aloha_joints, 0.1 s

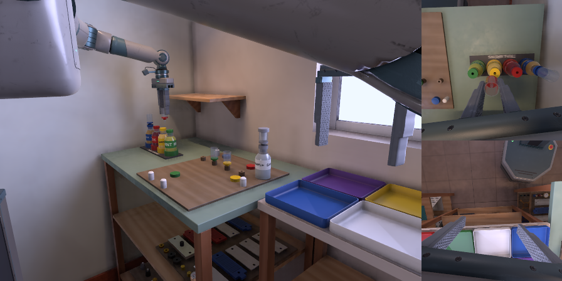R joints 54 51 -47 114 -105 111 -128, 541 -324 252, 0 0 -100, 0 100 0, 128. L joints 101 82 -115 84 94 -75 19, 491 685 213, 0 -1 -100, -32 95 -1, 32. Torso joints 838. Base. Camera 133 -619 374, 41 88 -23, 90 -43 -3
[1.761, 1.431, -2.015, 1.463, 1.634, -1.317, 0.339, 0.25, 0.942, 0.887, -0.817, 1.993, -1.840, 1.931, -2.233, 1.00, 0.838, 0.000, 0.000, 0.000]

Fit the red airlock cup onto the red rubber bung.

[1.741, 1.455, -1.998, 1.341, 1.648, -1.320, 0.090, 0.21, 0.942, 0.887, -0.817, 1.993, -1.840, 1.932, -2.233, 1.00, 0.838, 0.000, 0.000, 0.000]
